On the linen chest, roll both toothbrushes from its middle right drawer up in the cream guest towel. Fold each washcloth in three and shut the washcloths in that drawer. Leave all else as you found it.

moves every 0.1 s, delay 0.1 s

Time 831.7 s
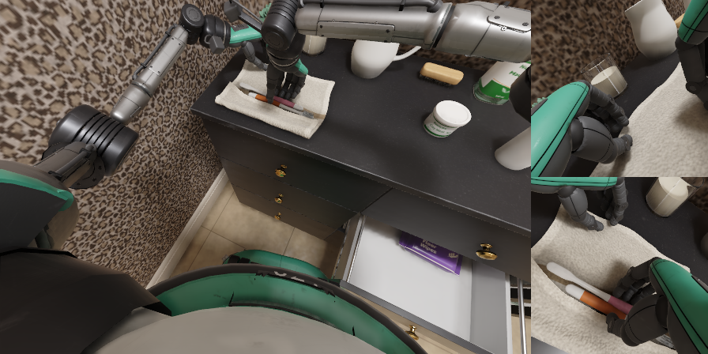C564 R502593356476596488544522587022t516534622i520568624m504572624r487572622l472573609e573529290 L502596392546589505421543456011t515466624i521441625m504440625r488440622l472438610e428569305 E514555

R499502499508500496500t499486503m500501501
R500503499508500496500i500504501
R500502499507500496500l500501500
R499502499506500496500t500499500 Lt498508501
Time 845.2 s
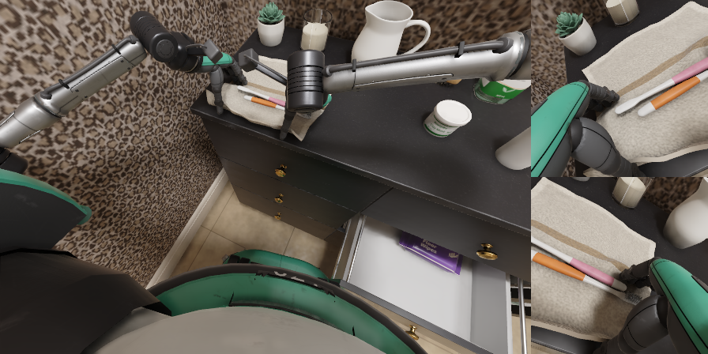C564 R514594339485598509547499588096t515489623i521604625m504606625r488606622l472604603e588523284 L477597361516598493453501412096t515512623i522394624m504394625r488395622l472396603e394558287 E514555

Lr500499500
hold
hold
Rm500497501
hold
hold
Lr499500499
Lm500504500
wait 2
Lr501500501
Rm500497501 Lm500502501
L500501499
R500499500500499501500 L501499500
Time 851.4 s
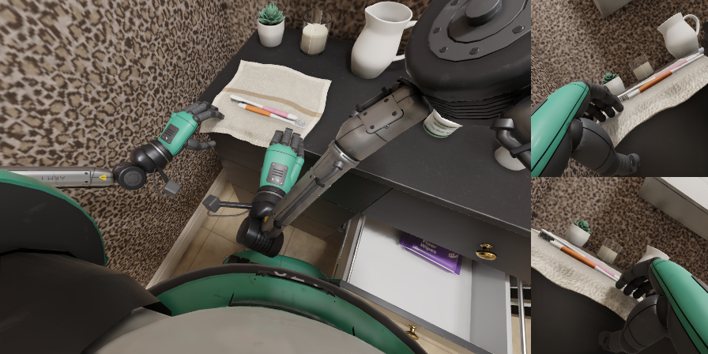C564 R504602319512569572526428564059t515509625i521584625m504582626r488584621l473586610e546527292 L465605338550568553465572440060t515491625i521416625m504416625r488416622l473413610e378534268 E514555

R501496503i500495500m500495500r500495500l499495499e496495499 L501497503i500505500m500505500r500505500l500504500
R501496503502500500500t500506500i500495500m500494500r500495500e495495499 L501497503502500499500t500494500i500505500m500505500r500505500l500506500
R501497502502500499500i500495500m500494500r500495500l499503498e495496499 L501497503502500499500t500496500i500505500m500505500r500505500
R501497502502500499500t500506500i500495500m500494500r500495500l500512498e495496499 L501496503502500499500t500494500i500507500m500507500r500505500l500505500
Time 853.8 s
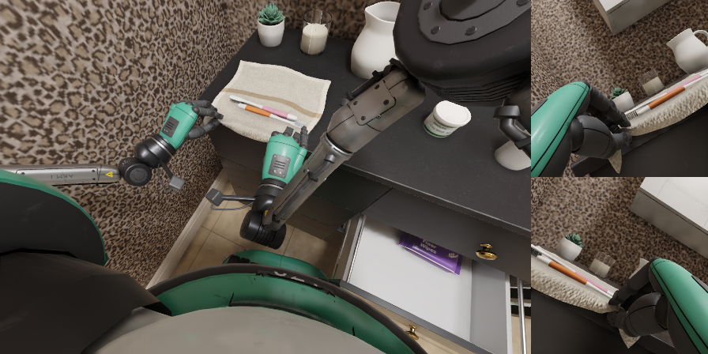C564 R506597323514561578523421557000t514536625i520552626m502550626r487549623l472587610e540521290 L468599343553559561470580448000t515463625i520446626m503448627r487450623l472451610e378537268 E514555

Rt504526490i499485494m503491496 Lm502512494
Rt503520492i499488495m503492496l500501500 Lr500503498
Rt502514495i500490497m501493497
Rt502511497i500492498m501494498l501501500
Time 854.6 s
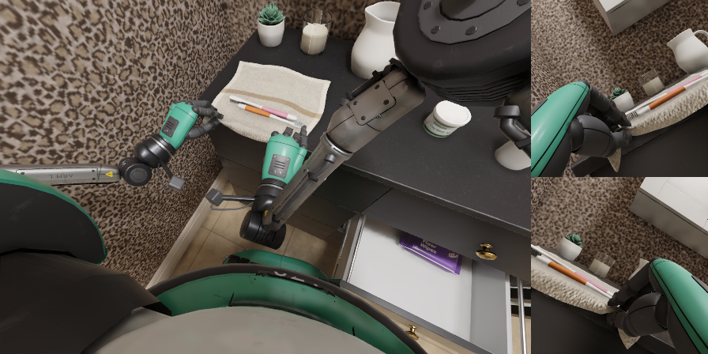C564 R506597323514561578523421557001t514535626i522551626m503550627r487549622l472588610e540521290 L468599343553559561470580448000t516462625i522446626m504449627r487453621l472451610e378537268 E514555

R502496501493500503500t502518494i499491497e524496504 L500496502493500503500
R502494501491500504500t502519494e531497504 L499493503491500505500e499484497
R502493501489500505500t502521493i498491496m501493496e534497502 L500491503490500506500e497484495
R502492502488500505500t502522493i498490496e537498501 L500490503489499506500
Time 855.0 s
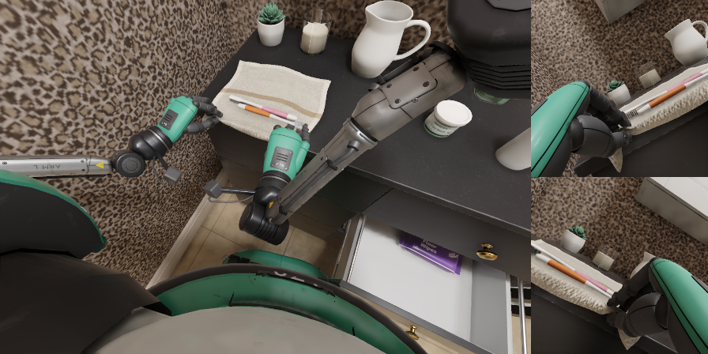C564 R506595323511570571527429566000t515535626i522551626m504549627r487547622l473587610e548519291 L467597343549568554466572440000t516462625i522446626m504449627r488455620l472451610e378532268 E514555

R502493502488500506500t502522492i498488495m501493496e538501500 L500493502488499506500
R502494503489500506500t503523492m500492496l500502499e535505498 L501493503488499506500
R502494504489500506500t503524491i498487495e536505497 L501493505488500506500
R502494504488501507500t503525490i498486494e534507495 L501493505488499505500
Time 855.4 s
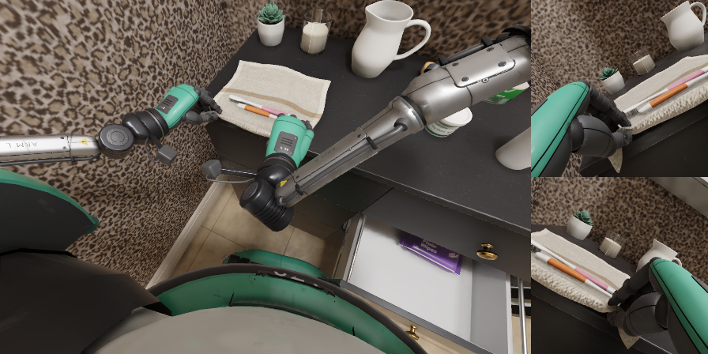C564 R507592324506581558532444576000t514536625i521552626m504549627r487547622l473587610e563520291 L468594344543580542461558429000t516462625i522446626m504450627r488455620l472451610e377527266 E514555

R502496503488501507500t503526490i499485494m502492496e531509495 L502495504488499505500
R503495504489501506500t504527489e526504494 L502494505488499506500
R503496504489500506500t504528488i499484493m501491495e522500493 L502497504488499506500
R503495505489500506500t503530488e520496493 L502496505488499505500
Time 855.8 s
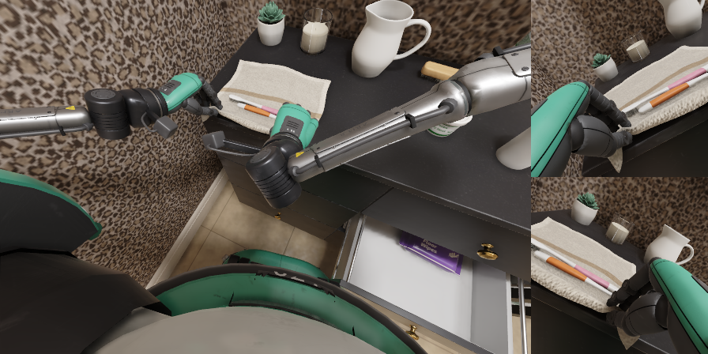C564 R508590325498590543537460584000t515536625i524550626m505549627r488547622l472586610e575522289 L468592345536589528458542420000t516462625i522446626m504450627r488455620l472451610e378525267 E514555

R503496505489501506500t503530487e517497494 L502497505488499505500
R503497505488501506500t502531486m502491495e516499494 L502497505487499506500
R503496506488501507500t502532485i493485493 L502496506487500506500
R503497506488501507500m503491495 L502497505487500506500e505539507
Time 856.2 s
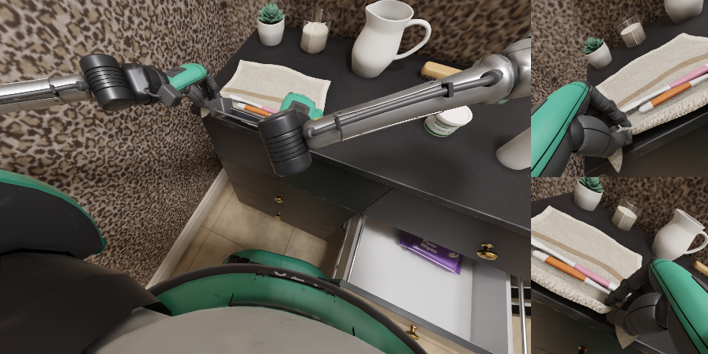C564 R508589327491596528540478589000t516537625i526549625m502548626r488547622l472586610e583521286 L469591347529595512456524413000t516462625i522447626m504450626r488455620l472451610e379529270 E514555

R503497505488501506500t503533484i494483492 L502498504488500506500e509544509
R503497505488500506500t504534484i497481491 L501498505488499506500
R504498506488500506500m501490494 L502497506488499506500
R504499506488501506500 L503498506488499506500
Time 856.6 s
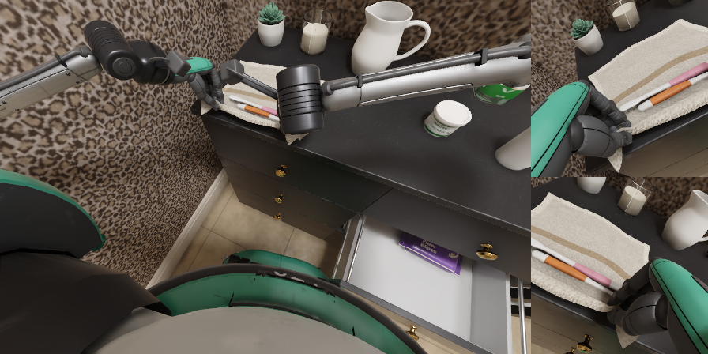C564 R509588329482598511542497591000t516538625i522551626m505548626r488547622l472586610e589521284 L470590349521598495456505411000t516462625i522447626m504450626r488455620l472451610e382545274 E514555

R504499506488501505500 L503499506488499506500
R504499506488501505500 L503499506488499506500
R504499507488501506500 L503499506488500506500
R504500506488501506500 L503499506488500506500
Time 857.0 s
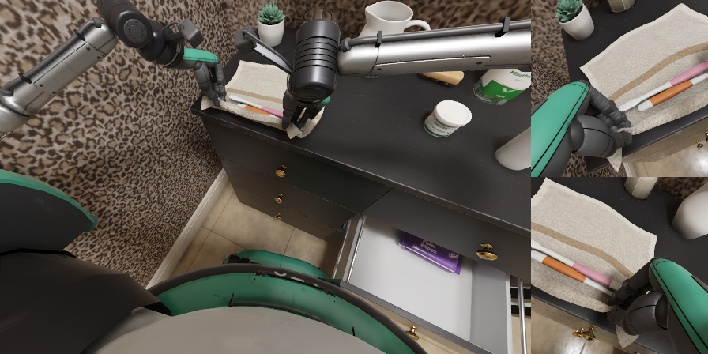C564 R510588331475597495543516589000t516538625i522551626m505549626r488547622l472586610e592523282 L471590350513597478457486411000t516462625i522447626m504450626r488455620l472451610e390556282 E514555

R504501506488500505500 L503499506489500506500
R504501507488499505500e500502500 L503500506489500507500
R504501507488500505500 L502501505489500507500e520499521
R504501507488500504500 L502500505489500507500e519497520
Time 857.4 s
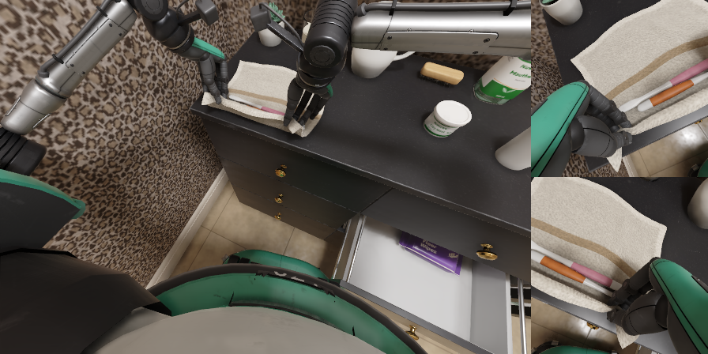C564 R511588333467592478540535585000t516538625i522551626m505549626r488547622l472587610e593525282 L472590352504593463458467415000t516462625i522447626m504450626r488455620l472451610e399559292 E514555

R503501506489500504500 L502500504490500506500e518497518
R503501505491500503500 L502500504491501505500
R502501504493500502500 L501500503494501504500
R501501502495500502500 L501500502496500503500
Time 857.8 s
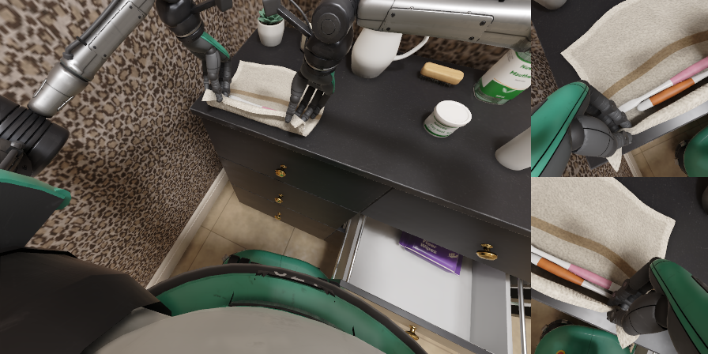C564 R512588335463586465538549578000t516538625i522551626m505548626r488547622l472587610e592527282 L473590353497587450461453421000t516462625i522447626m504450626r488455620l472451610e407558299 E514555

hold
R501499500
R501499500
hold
hold
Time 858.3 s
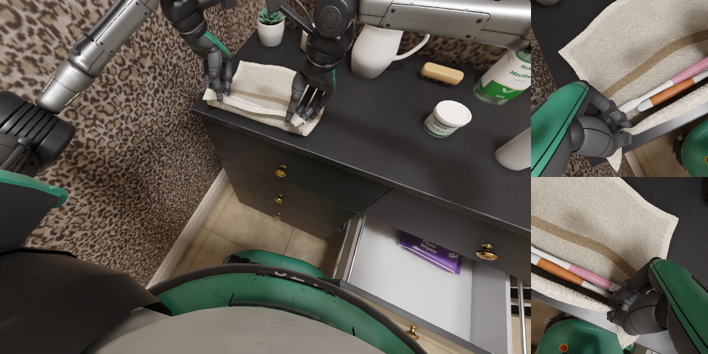C564 R512588336461584462537552577000t516538625i522551626m505548626r488547622l472587610e591528283 L473590354495585448462450422000t516462625i522447626m504450626r488455620l472451610e409558301 E514555

hold
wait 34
R501499501498499501500 L500500500498500501500
R502499502496499501500 L501500501496500502500
R502499503494500502500 L501500503495501503500
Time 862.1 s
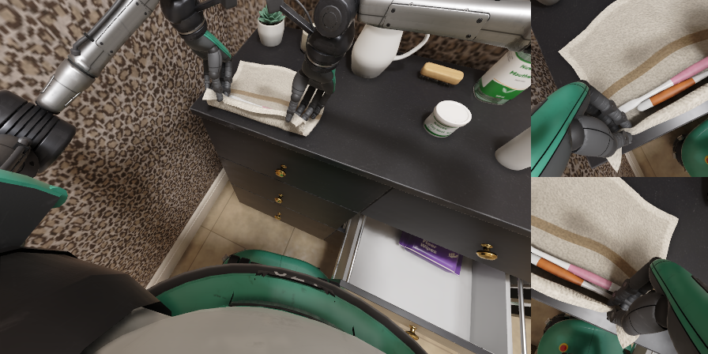C564 R512588336461584461537552577000t516538625i522551626m505548626r487547622l472588610e591528283 L473590354495585447462449422000t516462625i522447626m504450626r488455620l472451610e409558301 E514555

R503499504493500502500 L502500504493501504500
R503499505491500503500 L503500505492501505500
R503499505491499504500t503533484m500490495l500501500 L503500505491501505500e518492513
R503499505496500502500t502526489i498487494m500494496r500502500l500494501 L502500505t502473488i498515494m500507496r500497501l500498500e511493509
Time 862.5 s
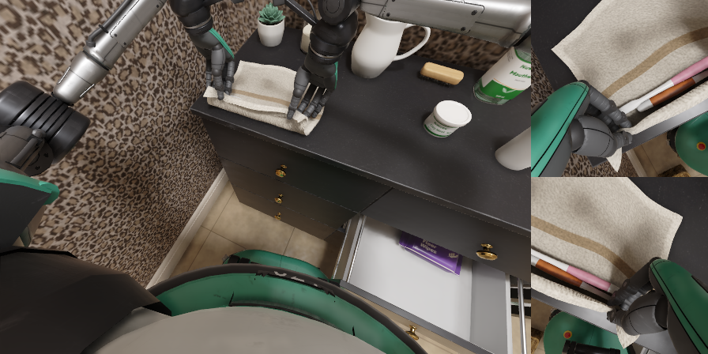C564 R513587337459578453535561571000t516538625i522551626m505548626r487547622l472588610e589530284 L473590355490579440465440428000t516462625i522447626m504450626r488455620l472451610e415557305 E514555

R503498504503500499500t500513496i499496498m500500499r500503499l498482502 L502499505500500500500t500486495i499507497m500501498r500494502l500496500
R502499503508500497500t499500499i499506500m500509500r500507500l499480501 L502499503505499498500t499500499i499496500m500493499r500492501l499488501
R501498503510500496500t499502499i498502499m500505499l500480499 L501498502508499496500t499497499i498500499m500497499r500494501l500495500
R501498503510501496500t499496499i498506498m500509499r500508500l502490498 L501499502510499494500t499503499i498496499m500493499r500492500l500495500
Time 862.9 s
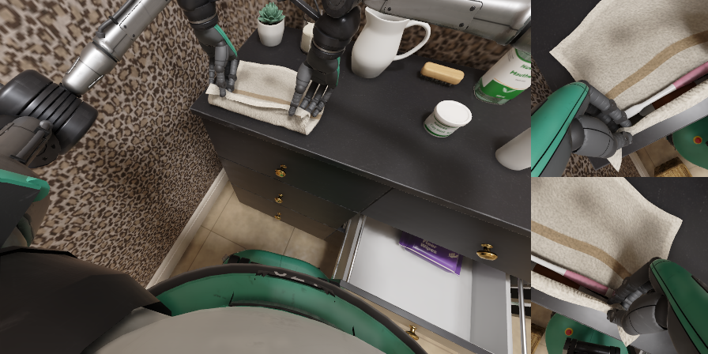C564 R514587339459579454534560572000t516538625i522554626m504552626r487550621l470572612e589530284 L474590357488578438465438429002t516462625i522445626m504447626r488450621l472446610e418555307 E514555

R500498503510501496500t499498500i499502499m500505500r500505500l502494498 L502499503511500494500t499501499i499499498m500497499r500495501l501498499
R500499502510500496500t499494500i499506499m500507500r500507500l501501499 L502499502510500494500t499505499i499495498m501493499r500493500l501495499
R501499502511500495500t500496500i500504500m500503500l500503500 L502498502510499494500t500503499i500497499m500497500r500496500
R501499502511500496500t500496500m500503500r500505500l500504500e503491498 L501499502510499494500t500505500i501496501m500496501r500495500l500495500
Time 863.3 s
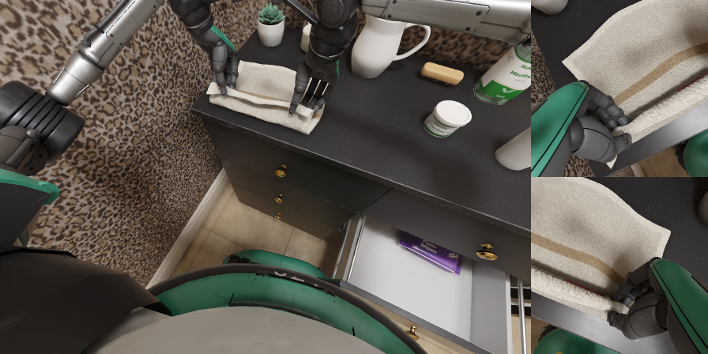C564 R515587341464587466538547580010t515535624i520559625m504560625r487559621l472561609e590527283 L475590358496586450461452421009t515464624i520442624m504441625r488442622l472440609e412557303 E514555

R501499501511500496500t501497500i501502501r500504500l500504500 L501499502510500494500t500505501i501496501m500497501r500495500l500494500
R501499501510500496500t500497500i501502501m500502500l500503500 L501499501510500494500
R500499500510500496500t500497500i500503500m500502500r500503500l500503500 L501500501510500494500t500503500i500497500m500497500r500497500l500496500
R500500501510500496500t500497500i500503500m500503500r500503500l500503500 L500500501510500494500t500502500i500498500r500498500
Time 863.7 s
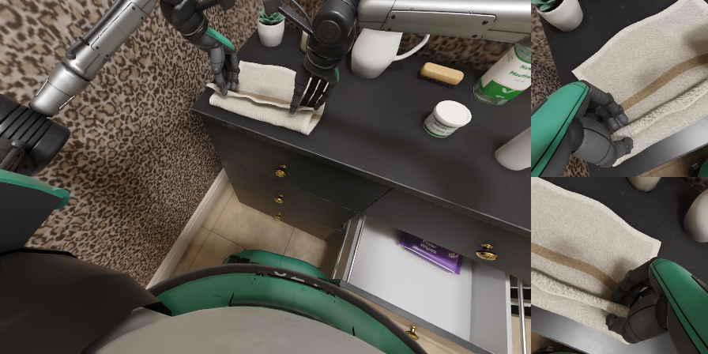C564 R515587342469593480541532586018t515530624i521564625m504563625r487564621l472566609e592524282 L476590360504593463458468415019t515470625i521436625m504436625r488436621l473434609e406558299 E514555

R500500501511500496500 L500500500510500494500i500498500m500498500r500498500
R501500501511500496500t500497500i500503500m500503500r500503500l500503500 L500500500510500494500t500503500i500497500m500497500r500497500l500498500
R501500500510500496500 L500500501510500494500l500498500
R501500500510500495500t500497500i500503500m500503500r500503500l500503500 L500500502510500495500t500504500i500497500m500497500r500497500l500496500
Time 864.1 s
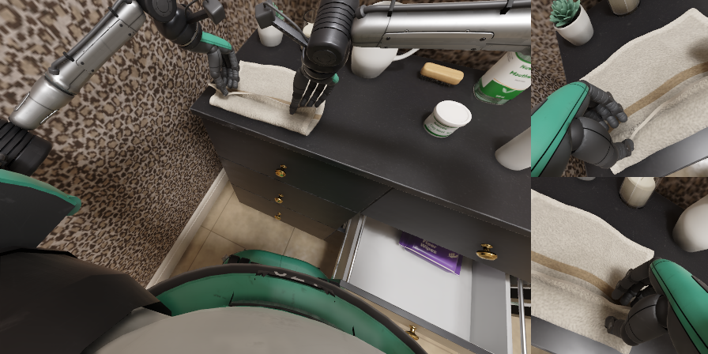C564 R516587343475597495542516589024t515527624i521567625m504567625r487567622l472569609e592523282 L477590361512596477456484412024t515472624i521434625m504433625r488433621l472431609e400559293 E514555

R501501501510500495500 L501501501510500495500
R501501502510500495500t500496500i500504500m500504500r500504500l500504500e498496501 L501501502510500494500t500504500i500496500m500496500r500496500l500496500
R501501502510500496500t500497500i500502500m500502500r500502500l500502500 L501501502510500494500t501502500i500498500m500498500r500498500l500498500
R502501503509500496500t500495500i500505500m500505500r500505500l500505500 L501501503509500496500t501505500i500495500m500495500r500495500l500495500
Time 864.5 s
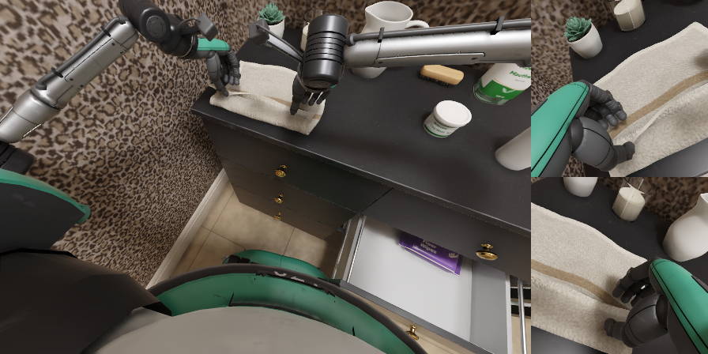C564 R516588344481598509543500590031t515524624i521570625m504570625r487571622l472573609e592522282 L477590362520598491456500410032t514476624i521430625m504430625r488430621l472427609e395559288 E514555

R502501503507499496500t500497500i500502500m500502500r500502500l500502500 L501501503508501497500t500502500i500498500m500498500r500498500l500498500
R502501503505499496500t500496500i500504500m500504500r500504500l500504500 L502501503506501498500t500504500i500496500m500496500r500496500l500496500
R501500502504500497500 L501501502504500498500
L501500501
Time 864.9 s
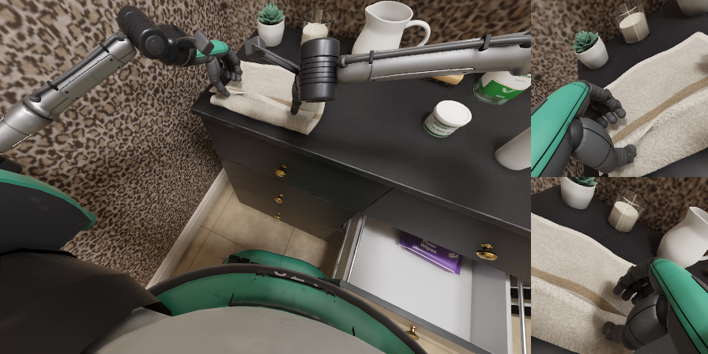C564 R517588346486597520542488590039t514520624i521574625m504574625r487575622l472577609e591522283 L478591364524597502455513411039t515480624i521426625m504426625r488426621l472423609e393558284 E514555

R500500500501500500500
Lt500501500
L500500500
Lt500501500
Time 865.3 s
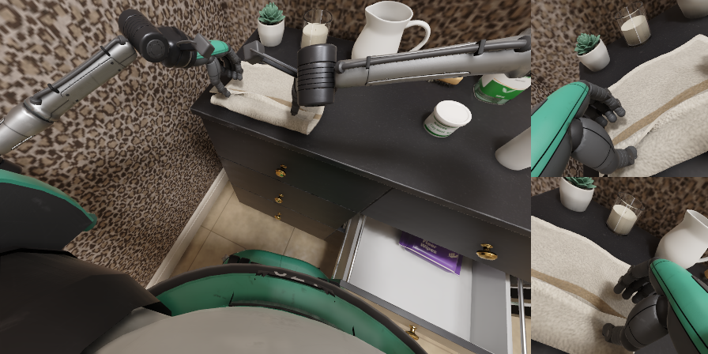C564 R517588347487597522542485590043t514518624i521576625m504576625r487577622l472578609e591522283 L478591364526597503456515412043t515482624i521424625m504424625r488424621l472421609e393559284 E514555

hold
hold
R501499499
hold
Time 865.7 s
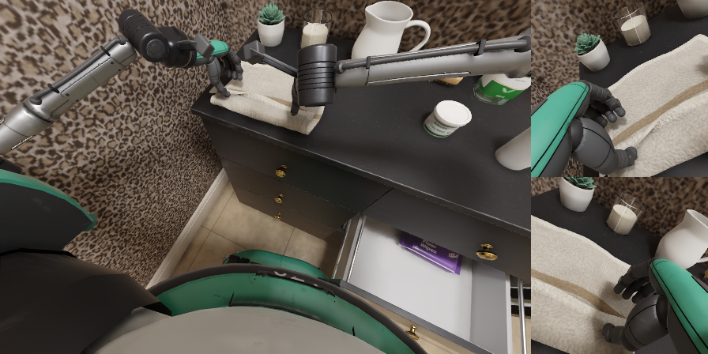C564 R517588347487597522542485590043t514518624i521576625m504576625r487577622l472578609e591522283 L478591364526597503456515412044t515483624i521424625m504424625r488424621l472421609e393559284 E514555

hold
hold
R500498500 L501499501
R500496501499500501500t501499500i500501500m500501500r500501500l501501500 L501499503
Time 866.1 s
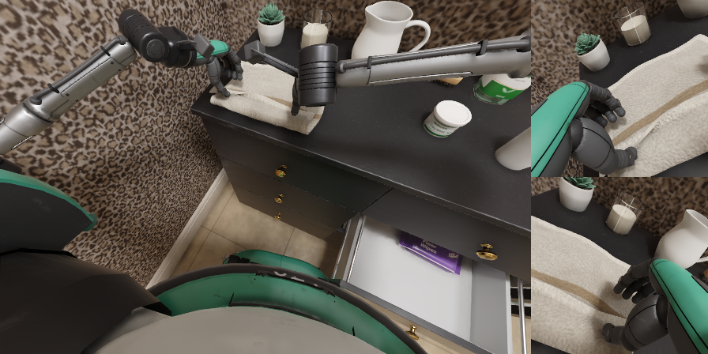C564 R518588346487597522542485590043t514518624i521576625m504576625r487577622l472578609e591522283 L478591364526597503456515411044t515483624i521424625m504424625r488424621l472421609e393559284 E514555

R500494501498500501500 L502499505501500500500
R501493502497500501500 L503499507
R501493503497500502500 L504498507501500499500
R502494504i500499500m500499500r500499500l500499500 L504497507t500499500
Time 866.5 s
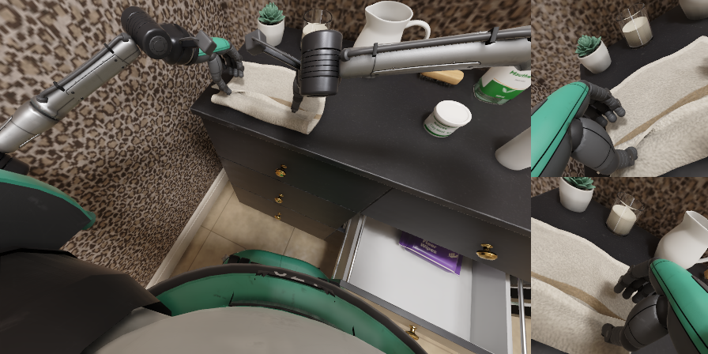C564 R518585347486597519542489590044t515517624i521577625m504577625r487578622l473579609e591521282 L479590367526597504456515412044t515483624i521424625m504424625r488424621l472421609e394560285 E514555

R502495504498501501500 L504497507
R503496505498500501500i500500501m500500501e501496499 L504497507m500501500r500502500l500502500
R503497507497500502500t500501500i500499500m500499500e501497499 L503496507i500501500r500501500l500501500
R504497508e501498499 L503495506
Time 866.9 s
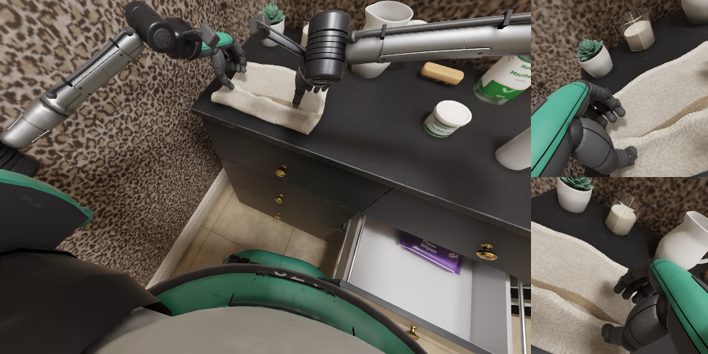C564 R519584349484597516542492590044t515517624i521577626m504576626r487577622l473579609e592520282 L481589370526596504456516412043t515482624i521424625m504424625r488425621l472422609e397561287 E514555

R503498507498501501500 L503496505499500501500
R503498506i500499500r500499500l500499500 L502497504t500499500
R503499506498500501500 L502497505498500501500
R504499508 L504497508497500501500
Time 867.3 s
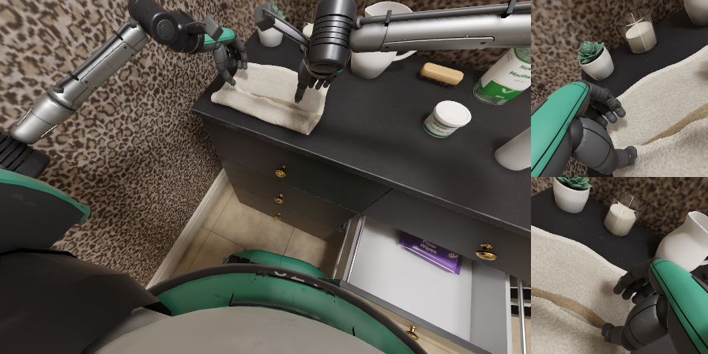C564 R520583352483598513543495590042t515518624i521575625m504575625r487576622l473578609e592520282 L482588372525597503456514412042t515482624i521425625m504425625r488425621l472423609e399561290 E514555

R507500513497500500500 L506497512495499503500
R509500518496500500500r500499500 L508497516494499504500
R509500520496500501500t500501500m500499500 L509497518493499505500m500501500
R509500519496500501500t500502500i500499500m500498500r500499500l500499500 L510499518493499505500t500498500i500502500m500502500r500501500l500501500
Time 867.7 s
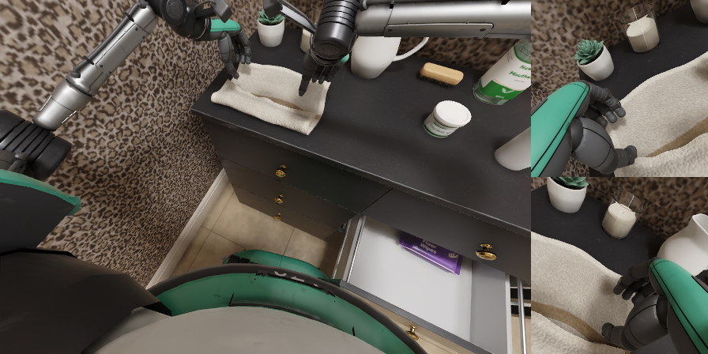C564 R523583358482598508543500590042t515518624i521574625m504575625r487575622l473578609e591521282 L484587377521598496456506411042t515481624i521425625m504425625r488425621l472423609e406562296 E514555

R509501518497500500500t500504500i500497500m500499500r500499500e493500504 L509499517495499504500t500496500
R509502518498501500500t500502500i500498500m500498500r500498500l500499500 L508501516497500503500t500498500m500502500r500502500l500502500
R509504518499501499500t500502500i500498500m500499500l500498500 L508503516498500503500t500498500l500502500
R509506517499500499500t500507499i500496500m500497500r500498500l500498500 L508506515t500494499i500503500m500503500r500502500l500502500
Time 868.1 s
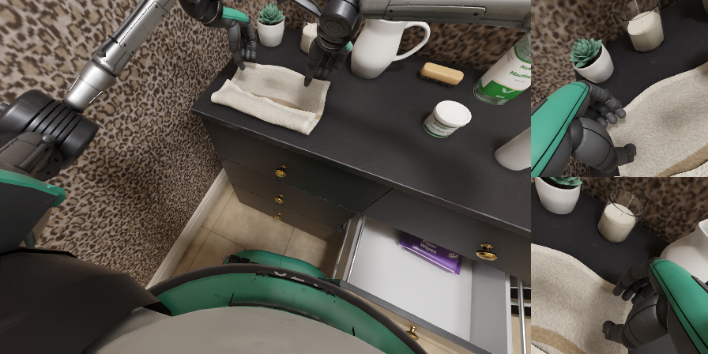C564 R526584365481598504544505590037t516521624i521572625m504573625r487574622l473577609e589522284 L488587384516598489456497410037t515479624i521427625m504427625r488426621l472424609e416560304 E514555

R507506514t500502500i500499500m500499500l500498500 L506505512500500501500t500499500i499500500m500501500
R505505509t499499500i500501500 L504505509500500501500i500501500
R502502504 Lm500499500
hold
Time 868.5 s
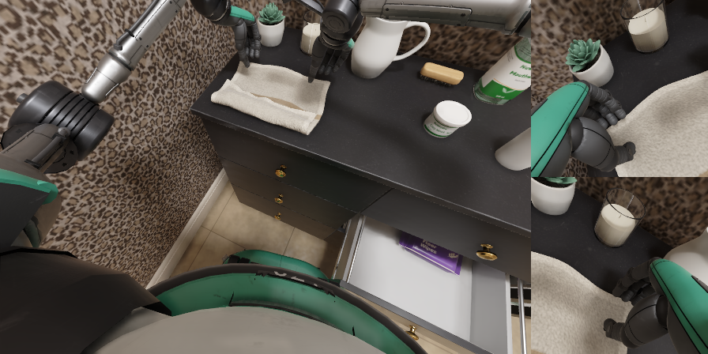C564 R529587370482598503543505590034t515523624i521571625m504572625r487572622l472575609e586524285 L490590389514598487456495410034t515477624i521428625m504429625r488428621l472425609e422560307 E514555

hold
Lt500501500
R500500500i500499500 L500500500
R500501500 L500501500
R500503500501500499500r500499500l500499500 L501503501501500499500r500501500l500501500
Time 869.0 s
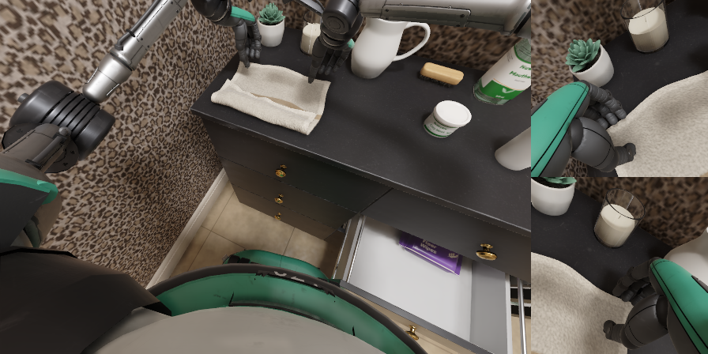C564 R529587370482598503543505590035t515522624i521572625m504572625r487572622l472574609e586524285 L490589389514598488456495410035t515478624i521428625m504428625r488428621l472425609e422560307 E514555

R501505501502500499500t501505500i500498500m500499500 L501505501502500499500t500495500i500502500m500502500
R501507501503500499500t500502500i500499500m500498500r500498500l500498500 L501507501503500499500t500498500r500502500l500502500
R501508501503500499500t500503500i500498500m500499500r500499500 L501508502503500499500t500497500i500501500
R500509501503499498500t500506499i500495499m500497500r500498500l500498500 L501508502503500499500t500494499i500503500m500503500l500502500
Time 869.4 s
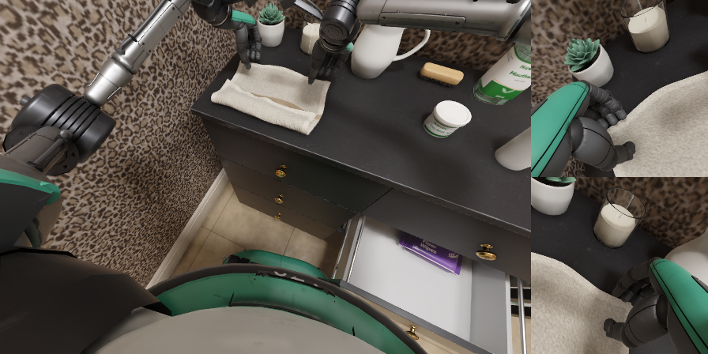C564 R529589371483598505543502590031t515525624i521570625m504571625r487571622l472573609e586525285 L491592389515598490456497410031t515475624i521430625m504429625r488429621l472427609e422561306 E514555

R500508501502499498500t500501500i500499500m500499500r500499500 L501508502503500499500t500499500i500501500m500501500
R501508501502500499500t500504499i500497499m500498499r500498500l500498500e498499501 L501508502503500498500i500501500m500501500r500501500l500502500
R501508501503500499500t500498500i500501500m500499500r500499500l500499500e499500501 L501507502503501498500
R500507501503500499500m500501500l500499500 L500507501503501499500i500499500r500502500e496501498
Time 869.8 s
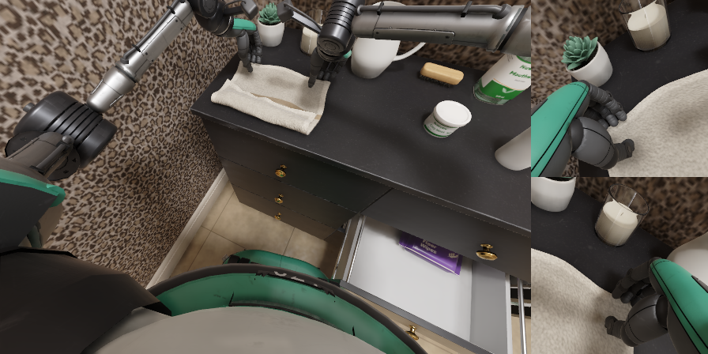C564 R530592372485599509543498590025t515528624i521567625m504569625r487569621l472571609e586526285 L491595390517598494456502410027t515473624i521432625m504431625r488430621l472429609e422563305 E514555

R500506500502500499500t500501500i500499500m500500501 L500506501502500499500i500501500m500501500
R501504500502500499500t500500501i500500501m500498501r500498500l500498500 L500504501t500498500i500502500m500502500r500502500l500502500
R500503499t500502500i500499500m500499500r500495500l500495500 L500504499501500499500t500496499m500501500r500505500l500505500
R500502499t501511498i500495499m500496499r500494500l500494500 Lt500488497i500505499m500503499
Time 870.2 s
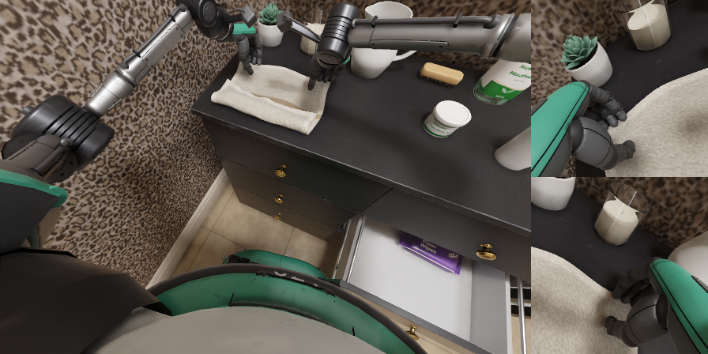C564 R530595372487598512543494590025t515528624i521567625m504568625r487568621l472570609e586527286 L491597391518598497456506410027t515474624i521432625m504432625r488432621l472430609e420563305 E514555

R499502499t502520494i500489497m500494498r500495500l500495500 L500504499t501481495i499509498m500505499r500504500l501504500
R499502498500500499500t502523492i500488497m500493498 L499503499t502477492i499512497m500507498
R499501498501500499500t501517493i500490497m500494498r500497500l500498500 L499502498500500500500t502480492i500511496m500507498r500502500l500502500
R499501497t501509496m500495499r500497500l500497500 L498502497501500500500t501487495m500506499r500503500l500503500
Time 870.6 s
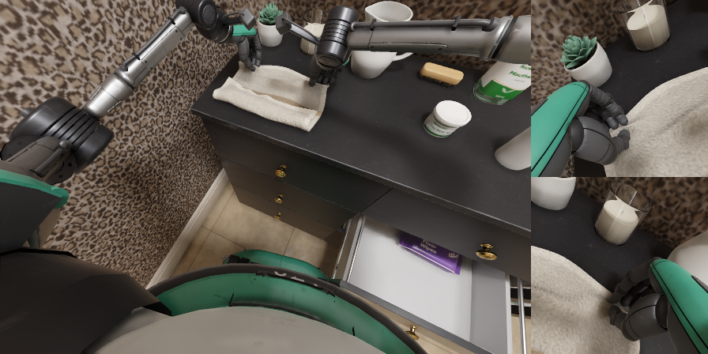C564 R529595372488598513543493590001t517544620i521558623m504562624r488562621l472564609e586527285 L491597391519598498456507411003t516457620i520441623m504437624r488437621l473435609e420564304 E514555

Rt501506498r500497500 L498502497t501489496i500508498r500504500l500503500
R499500498501500500500i499494498m500497500r500497500l501497500 Lt501488495i499510497m500504499l500503500
R499500498t501505499i499493499m500497500r500497500l501497500 L499502498500500499500i499511497m500505499r499503500l500503500
R499501498501500500500t501507497i499492498m500496499 L499502497501500499500t501487495i499512497r499503500l500503500
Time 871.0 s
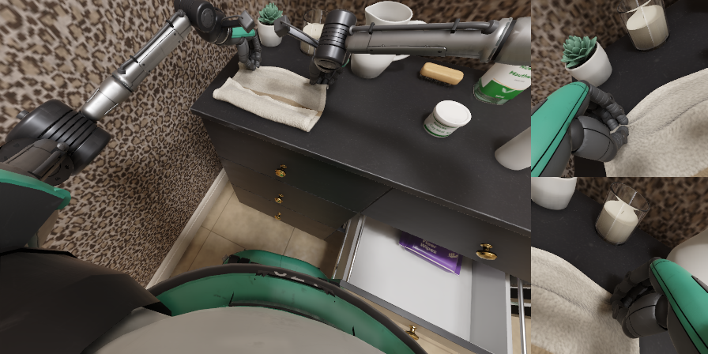C564 R529595371488598515543492590000t516549618i521556623m504559623r488559621l472561609e586527285 L491597390519598500455508411000t517455620i521440624m504441624r488441621l472439609e418564303 E514555

R499501498501500499500t501508497i500491497m500496499r500498500l500498500 L498502497t501487494i499512496
R499501497501500499500t502509496i500490496m500495499r500497500l500497500 L498502497501500499500t502484493i499513495m500506498r500502500l500502500
R499500497501499499500 L498502498501500499500t502483492i500514495r500502500l500502500
R499500498502500499500t502509496 L498502498501500499500t502484492i500514495
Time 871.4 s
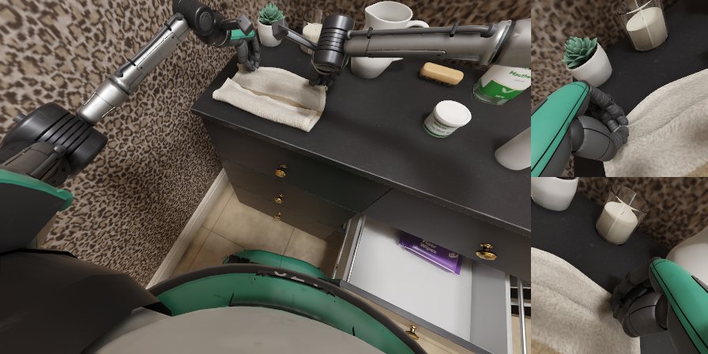C564 R529595370489598516542490590000t516549619i522556624m504557624r488556621l473558609e586527285 L491597389520598502455511411000t516455620i520440625m504442624r487443621l472442609e417565302 E514555

R500501499t502508497i498490497r500499500l500499500 Lt502484493m501506498
R500501499i499492497 Lt502485493l500501500
Rt502506498r500499500l500499500 Lt501486494i499513495r500501500
Rt502509496i499489496m500495498r500498500l500499500 Lt502484493i499515495m500506498l500501500
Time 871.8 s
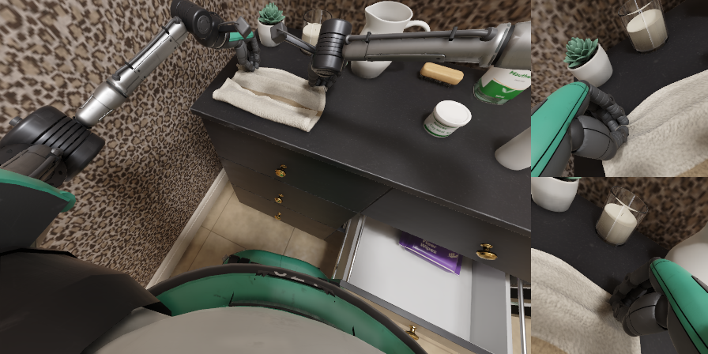C564 R528595370490598518542488590000t515550619i521556625m504556624r488554621l472556609e587527285 L490597389521598503455512411000t517454621i521440625m504443624r487445621l472443609e416565301 E514555

Rt503514493i498487494m500494497 Lt502482491i499516494m500507497
Rt503515492i498486494m501493497l500499500 Lt502481490r500502500
Li498517493m501508497l500501500
Ri500486494
hold
Lt502480490
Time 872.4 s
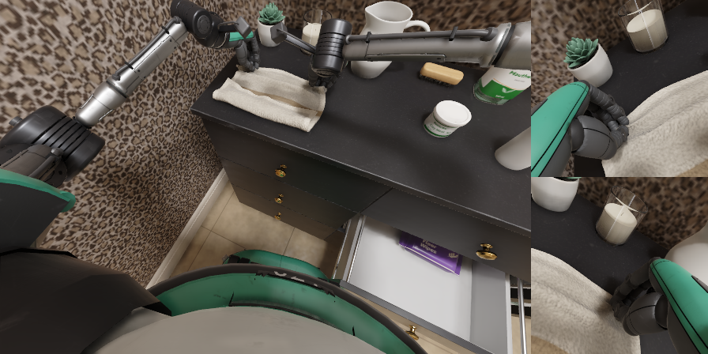C564 R528595370490598518542488590000t515550619i521555625m504556624r488552621l472554609e587527285 L490597389521598503455512411000t516454621i521440625m504443624r487446621l472445609e416565301 E514555

Rt503515492
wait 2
R500499500499500501500 L499500499
R500496499 L498498499499500501500
R501493498498500501500 L497495498497499501500
R500490496498500502500 L496491497497499501500
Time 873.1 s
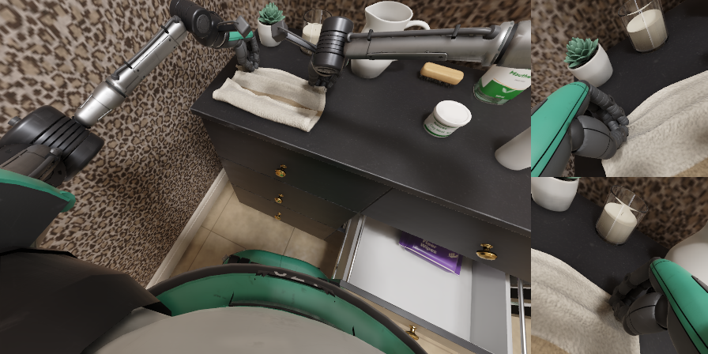C564 R528594369489598517542489590000t515550619i522555624m505556624r488552621l472554609e587527285 L490597388521598502455512411000t516454621i521440625m504443625r487447621l472445609e415565301 E514555

R500488495498500503500 L496488497497500500500
R499488494497500502500 L495487496496500500500
R498488493498500501500 L495487494
R498488492500500501500i498486494 L495488493
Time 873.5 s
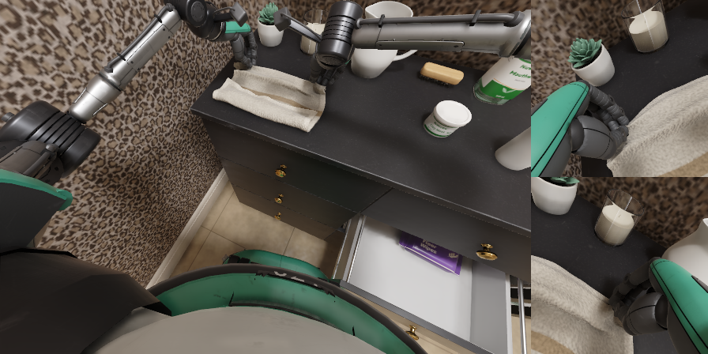C564 R528590367486598514542493590000t515550619i522555624m505556624r488552621l472554609e589525284 L488593387520598498456507411000t516454621i521440625m504443625r487447621l472445609e415563302 E514555

R497489491502500500500 L495489492501500499500
R496489490 L495489491502500499500
R495490490502500499500e502491498 L494490490503500499500
R495490490503500499500 L494490489503501498500
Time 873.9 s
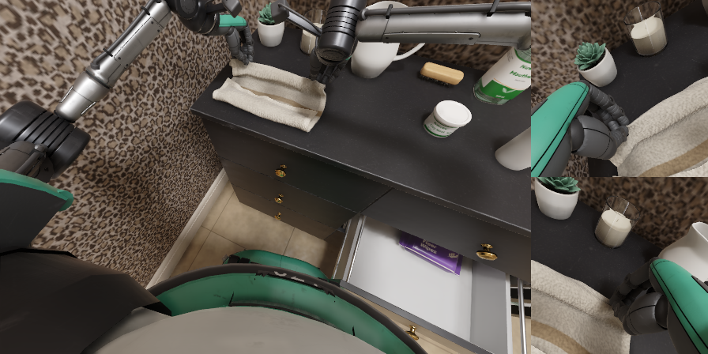C564 R527585364486598515542492590000t515550619i521555625m505556624r488552621l472554609e591523283 L487588383521598498456508411000t516454621i521440625m504443625r487447621l472445609e411562300 E514555

R495491489503500499500 L494490489502501498500
R495491488503500499500 L494491489502500498500
R495492488 L494492489502500498500
R494494488502499499500 L493494488502500498500
